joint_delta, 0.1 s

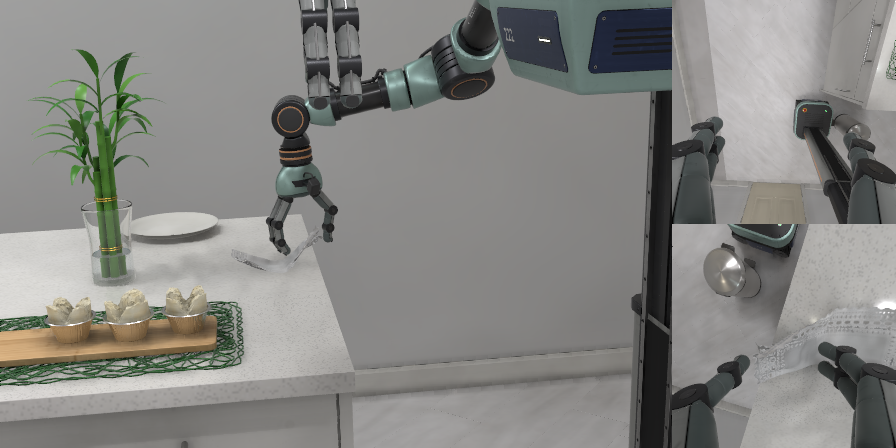R joints -7 55 81 54 -82 -28, 365 -568 954, -6 -2 -100, 93 35 -7, 75, tips 0 -47 146, 12 45 147, -12 46 147. L joints -6 142 117 -43 63 -71, 411 361 1343, 0 0 -100, 0 -100 0, 126, tips 0 75 145, 12 -74 147, -12 -74 147. Torso joints 906. Camera 485 1097 1415, -10 -96 -25, -99 12 -4

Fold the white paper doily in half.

R504494489497514491512t500496500i500504500m500504500 L500499500500500500500
